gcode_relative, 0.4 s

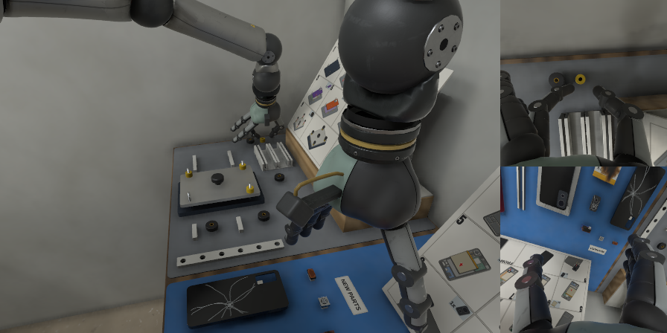R 398 -220 193, 0 0 -100, 0 100 0, 126, tips 0 -75 145, 23 74 147, 0 74 147, -23 74 147. L 716 368 36, 21 35 -91, 85 -52 0, 28, tips 0 24 145, 23 -103 129, 0 -22 147, -23 -100 132. Base. Camera 188 -349 464, 46 71 -53, 82 -57 -5

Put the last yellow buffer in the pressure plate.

T2 G91 G1 X-0.9 Y1.4 Z-4.8 A-0.5 B0.2 C0.0 S27.6
